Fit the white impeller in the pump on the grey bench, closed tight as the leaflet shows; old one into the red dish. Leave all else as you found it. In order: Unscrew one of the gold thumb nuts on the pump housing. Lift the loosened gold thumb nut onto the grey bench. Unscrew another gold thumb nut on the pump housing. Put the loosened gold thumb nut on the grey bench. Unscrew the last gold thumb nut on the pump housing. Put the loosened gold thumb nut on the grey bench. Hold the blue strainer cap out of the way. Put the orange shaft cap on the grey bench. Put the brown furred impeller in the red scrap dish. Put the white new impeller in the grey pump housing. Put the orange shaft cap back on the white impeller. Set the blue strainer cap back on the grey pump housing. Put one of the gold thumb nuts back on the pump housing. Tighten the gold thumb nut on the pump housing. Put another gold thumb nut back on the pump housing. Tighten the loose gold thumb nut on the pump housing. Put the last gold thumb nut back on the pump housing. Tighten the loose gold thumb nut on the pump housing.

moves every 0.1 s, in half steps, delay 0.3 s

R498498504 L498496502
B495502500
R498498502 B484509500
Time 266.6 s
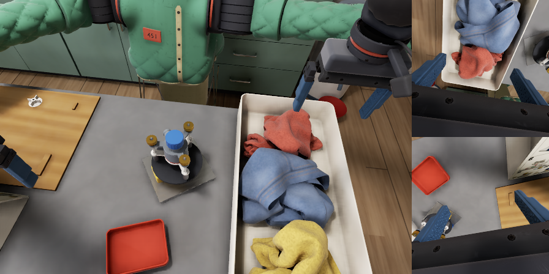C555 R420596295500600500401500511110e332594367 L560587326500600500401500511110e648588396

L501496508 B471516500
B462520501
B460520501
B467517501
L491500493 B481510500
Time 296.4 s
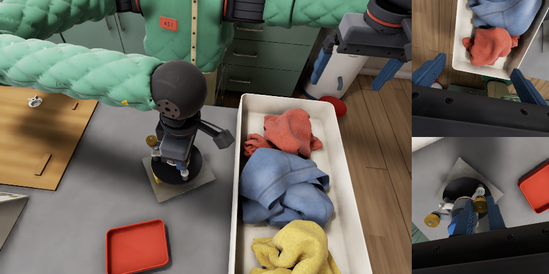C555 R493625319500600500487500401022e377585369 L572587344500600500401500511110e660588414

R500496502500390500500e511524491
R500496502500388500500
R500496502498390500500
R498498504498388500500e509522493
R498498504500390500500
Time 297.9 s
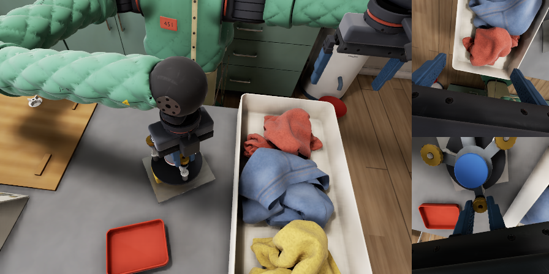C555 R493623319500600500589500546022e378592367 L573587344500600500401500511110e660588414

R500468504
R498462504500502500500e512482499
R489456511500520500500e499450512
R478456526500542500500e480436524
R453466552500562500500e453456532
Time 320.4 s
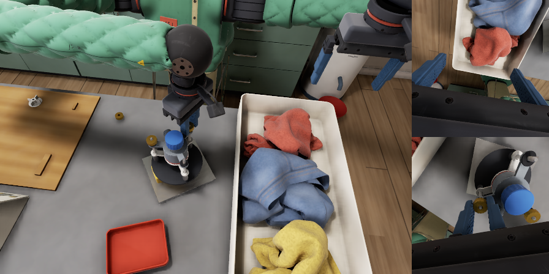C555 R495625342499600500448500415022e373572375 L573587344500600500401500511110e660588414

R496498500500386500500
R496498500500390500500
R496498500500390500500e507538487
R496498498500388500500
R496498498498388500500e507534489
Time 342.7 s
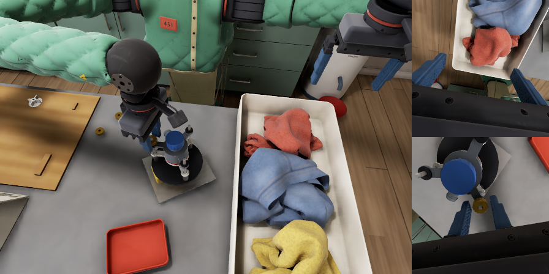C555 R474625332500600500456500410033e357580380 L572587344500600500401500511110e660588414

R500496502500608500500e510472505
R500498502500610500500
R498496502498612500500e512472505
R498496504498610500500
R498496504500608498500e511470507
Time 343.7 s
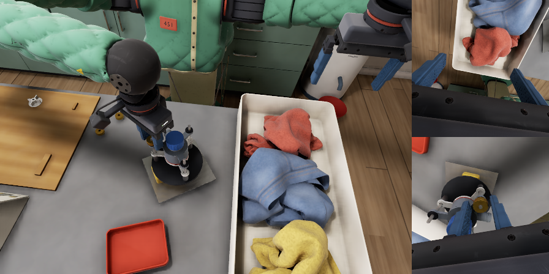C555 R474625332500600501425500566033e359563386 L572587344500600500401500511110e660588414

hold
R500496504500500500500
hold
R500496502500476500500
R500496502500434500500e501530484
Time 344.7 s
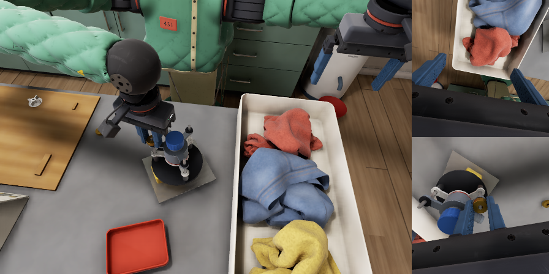C555 R474625332500600500403500525022e359567384 L572587344500600500401500511110e660588414

R500496504500390500500e506538482
R500496502500388500500
R500496502500388500500e507532485
R500496502500390500500
R500496502500390500500
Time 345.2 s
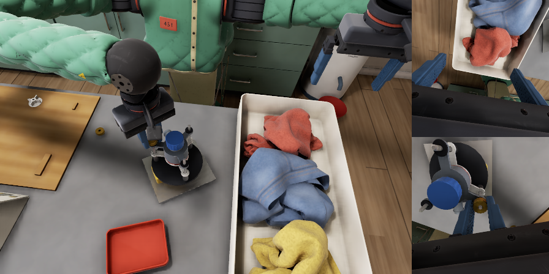C555 R474625332500600500425500434022e357576381 L572587344500600500401500511110e660588414

R500496502500388500500e507536485
R500496502500390500500
R500496502500390500500e507530487
R500496502500390500500
R500496502500390500500e507528489
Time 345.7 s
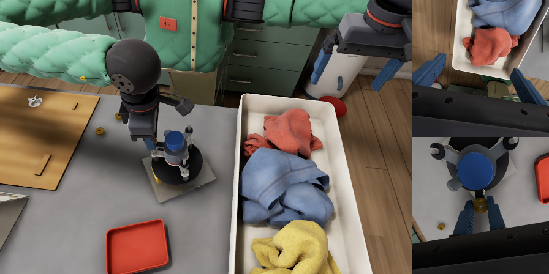C555 R474625332500600500514500401022e357583379 L572587344500600500401500511110e660588414

R500496502500390500500
R500496502500392500500
R500496502500390500500e511530487
R500496502500390500500
R500496502500390500500e507526491
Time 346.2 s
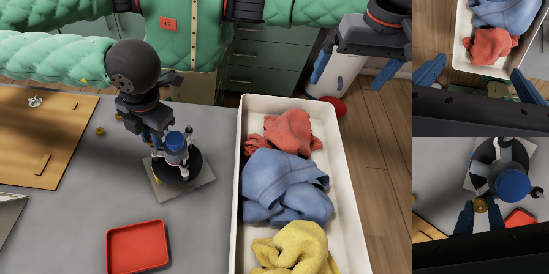C555 R474625332500600500590500456022e358590377 L572587344500600500401500511110e660588414

R500496502500392500500
R500496502500390500500e509524491
R500496502500412500500
R500496502500454500500
hold
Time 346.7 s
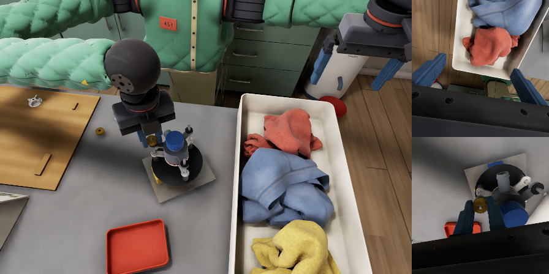C555 R474625332500600500587500550022e358596376 L572587344500600500401500511110e660588414

hold
hold
R500496502500500500514
R500496502500500500511
hold
hold
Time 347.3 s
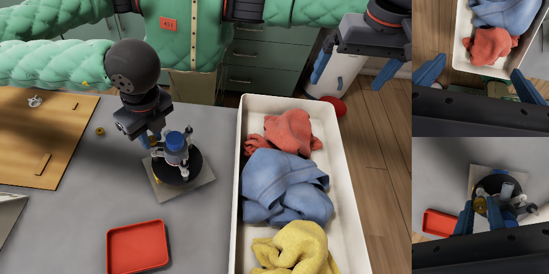C555 R474625332500600500567500574022e359598375 L572587344500600500401500511110e660588414

R498498504500524500500
R498498504500566500500e504494498
R498498502498598500500
R498496502498608500500e502482502
R498496502500610498500
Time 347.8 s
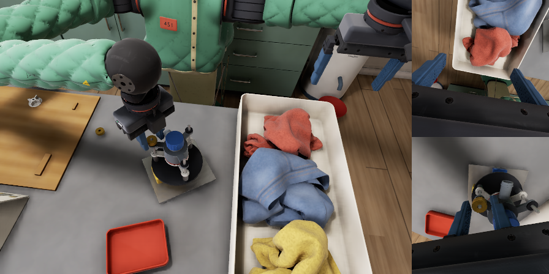C555 R474625332500600500576500566033e359597375 L573587344500600500401500511110e660588414

R498496502500608498500e506482501
R498498502500610500500
R500496502500612500500e506478501
R500498504500608500500
R498496502500608500500e504480502
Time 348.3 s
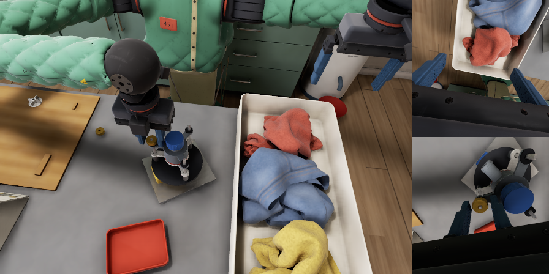C555 R474625332500600500597500475033e358592377 L572587344500600500401500511110e660588414

R498498502500610500500
R498496502500610500500e506478503
R498496504500612500500
R498496504500610500500e508476503
R500498502500610500500
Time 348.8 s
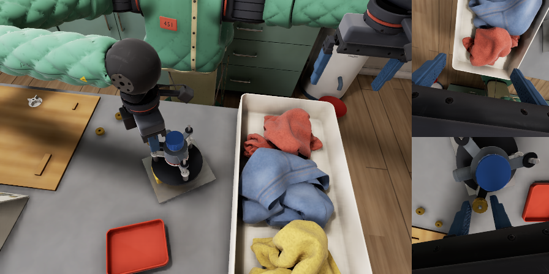C555 R474625332500600500533500406033e357586378 L572587344500600500401500511110e660588414

R500496502500610500500
R498498502500610500500e508478503
R498496502498608500500
R498496502498610500500e508472505
R500496504500608498500
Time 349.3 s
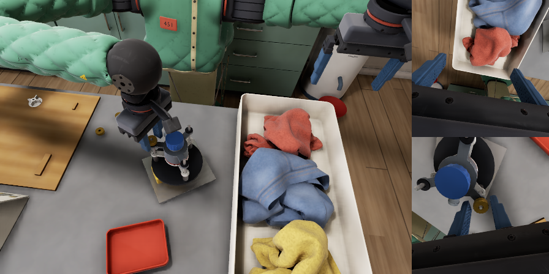C555 R474625332499600501440500420033e358579380 L573587344500600500401500511110e660588414

R498496502500610498500e510472505
R498498502500610500500
R498496502500608500500e514470505
R500498502500608500500
R498496502500586500500
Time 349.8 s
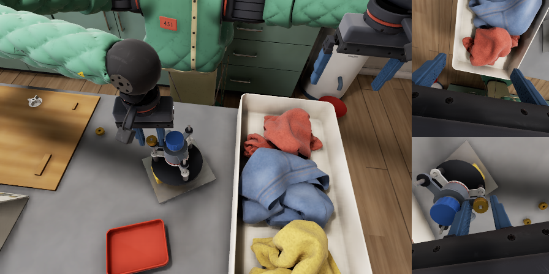C555 R474625332500600500400500506033e358571383 L572587344500600500401500511110e660588414

R498496504500544500500
hold
hold
R500498502498500498467
hold
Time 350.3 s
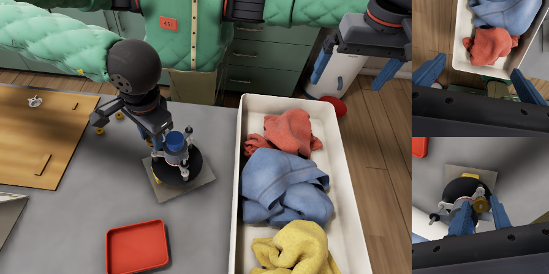C555 R474625332500600501427499568033e359564385 L573587344500600500401500511110e660588414

R498496502500500500500
hold
hold
hold
R498496502500476500500e509508491
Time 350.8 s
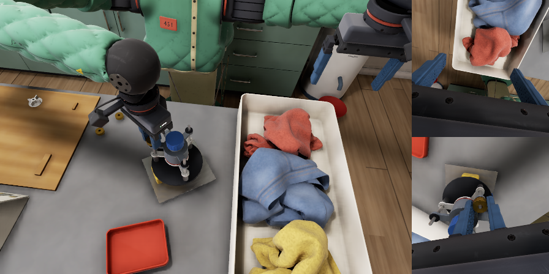C555 R474625332500600500427500568022e359564385 L572587344500600500401500511110e660588414

R498496502500434500500
R498496502500402500500e504538480
R500496502500392500500
R500496502500388500500e504540480
R500496502500390500500
R500496502500388500500e506536482
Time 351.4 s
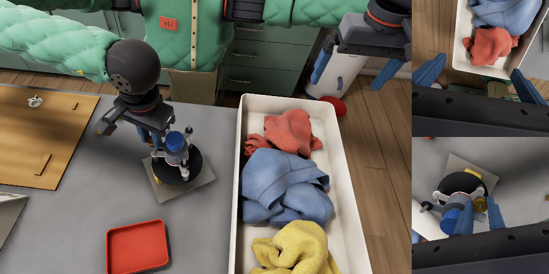C555 R474625332500600500406500535022e358567384 L573587344500600500401500511110e660588414

R500496502500390500500
R500496502500390500500
R500496502500390500500e505536484
R500496502500388500500
R500496502500390500500e507534485
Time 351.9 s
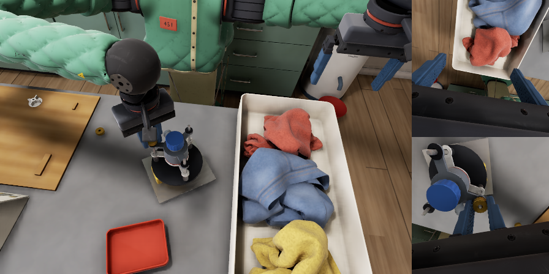C555 R474625332500600500419500441022e358576381 L572587344500600500401500511110e660588414

R500496502500390500500
R500496502500390500500e507530487
R500496502500388500500
R500496504500390500500e509530487
R500496504500390500500
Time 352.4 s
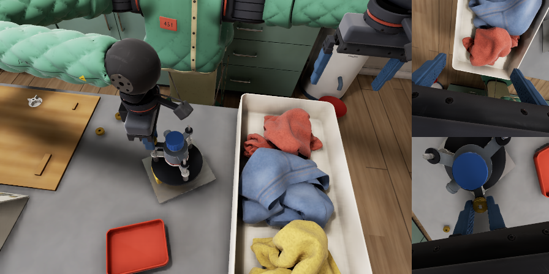C555 R474625332500600500504500400022e357583379 L572587344500600500401500511110e660588414

R500496504500392500500e507530489
R500496504500390500500
R500496504500388500500e509528489
R500496504500390500500
R500496504500392500500e507526491
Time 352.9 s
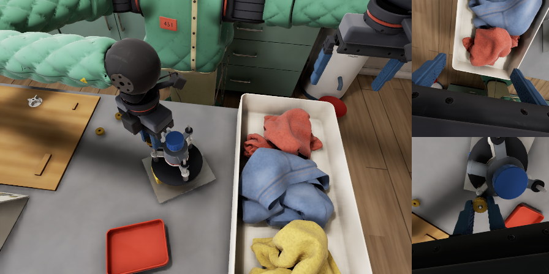C555 R474625332500600500585500447022e358590377 L572587344500600500401500511110e660588414

R500496504500390500500
R500496504500388500500e511528489
R500496504500412500500
R500496504500454500500
hold
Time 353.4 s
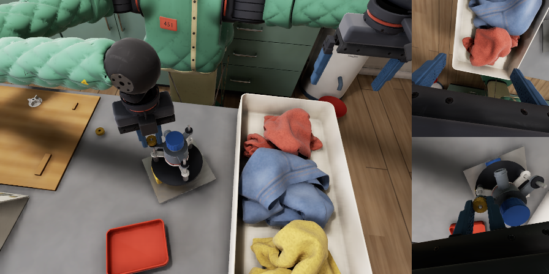C555 R474625332500600500591500541022e358596376 L572587344500600500401500511110e660588414

hold
hold
R498496504500502500514
R498496504500502500511
hold
hold
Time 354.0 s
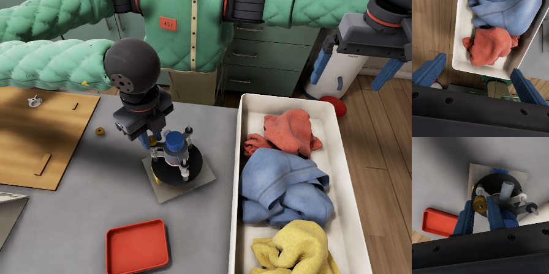C555 R474625332500600500567500574022e359598375 L572587344500600500401500511110e660588414

R498498502500524500500
R498498502500566500500e506488499
R500498502500598500500
R500496502500610500500e504482500
R498496502500610500500
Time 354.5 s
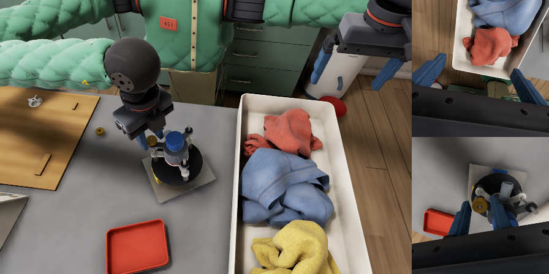C555 R474625332500600500571500570033e359598375 L572587344500600500401500511110e660588414

R498496502500610500500e502482502
R498498502500610500500
R498496502498608500500e504480502
R498498504498610500500
R500496504500608498500e504480502
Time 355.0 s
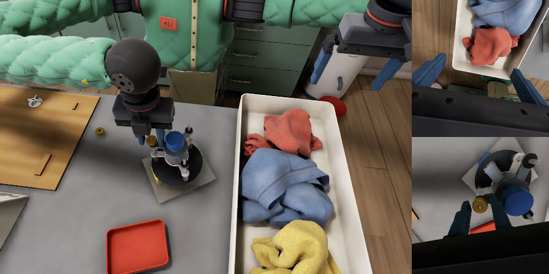C555 R474625332500600500599500484033e358592376 L572587344500600500401500511110e660588414

R500496502500612498500
R498496502500610500500
R498498502500610500500e510478501
R498496502500608500500
R498496502500612500500e508474503
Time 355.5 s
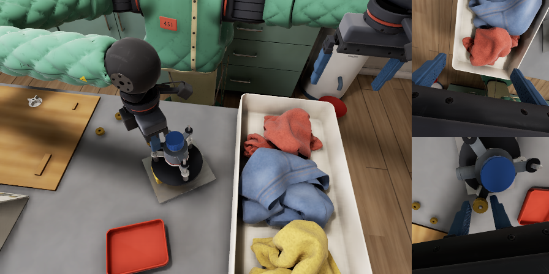C555 R474625332500600500543500410033e357586378 L572587344500600500401500511110e660588414

R498496504500610500500
R498498504500610500500e508476503
R500498502500610498500
R500496502500608500500e508476505
R498496502500610500500
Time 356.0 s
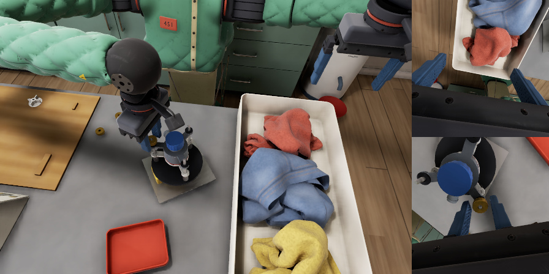C555 R474625332499600500448500415033e358579380 L572587344500600500401500511110e660588414

R498496502500610500500e512470505
R498498502498610500500
R500496504498608500500
R500498504500612500500e512472505
R498496502500610498500
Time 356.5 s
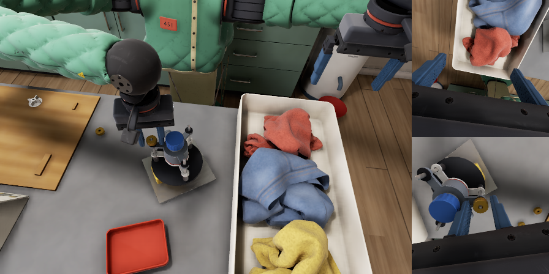C555 R474625332500600501400500496033e358571383 L572587344500600500401500511110e660588414

R498496502500610500500e515466507
R498498502500608500500
R500496502498610500500e519464508
R498496502498586500500
R498494502500546500500
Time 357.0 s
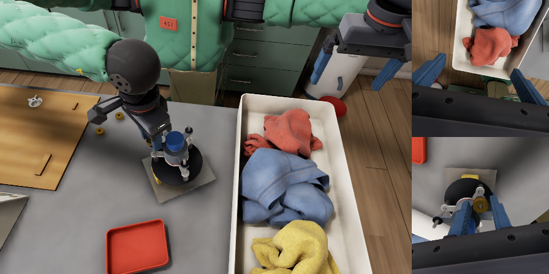C555 R474625332500600501441499580033e360562386 L572587344500600500401500511110e660588414

hold
hold
R498498502498500500467
hold
hold
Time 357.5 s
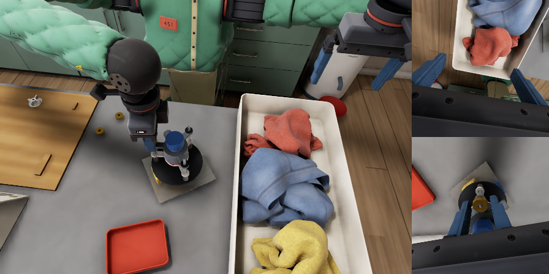C555 R474625332500600501496499600033e361555389 L573587344500600500401500511110e660588414

hold
R498496502500476500500
R498496502500434500500e502530482
R498496502500402500500
R500496502500390500500e496546478
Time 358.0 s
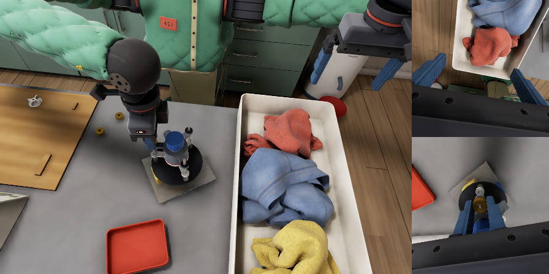C555 R474625332500600500496500600022e361555389 L572587344500600500401500511110e660588414

R500496502500388500500
R500496502500390500500e500544478
R500496502502390500500
R500496502502388500500e502542480
R500496502500386500500
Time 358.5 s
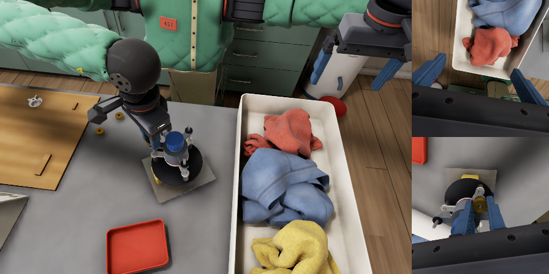C555 R474625332500600500426500567022e359564386 L572587344500600500401500511110e660588414

R500496502500390500500e504540482
R500496502500390500500
R500496502500388500500e506538482
R500496502500388500500
R500496502500390500500e508536483
